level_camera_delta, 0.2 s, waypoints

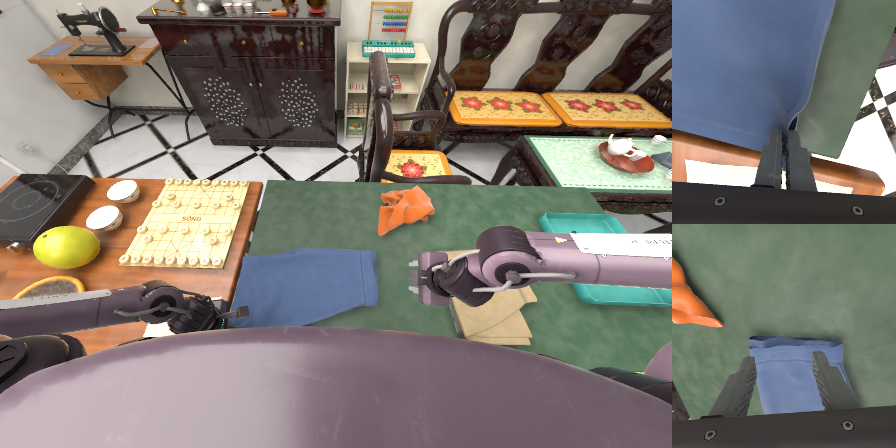R 204 568 198, -9 93 36, -6 36 -93, 50. L -312 722 92, 0 100 1, 14 1 -99, 3. Base. Head 2 58. Camera 1519, 0 84 54, 100 0 0

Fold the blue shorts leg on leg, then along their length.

R500500501500500499500 L496501498499501500497 B500501500 E504500
